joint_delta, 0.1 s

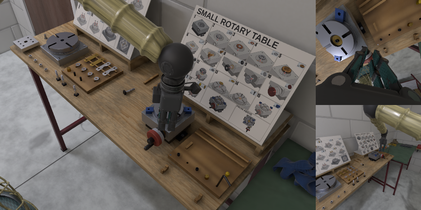R joints 114 -10 -66 101 -113 71 -32, 632 -596 994, -5 6 -100, -76 -65 0, 18. Torso joints 655. Base. Camera 181 -946 1650, 53 45 -71, 65 -76 0

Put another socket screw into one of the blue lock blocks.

R493519499506522464469500 B500500500
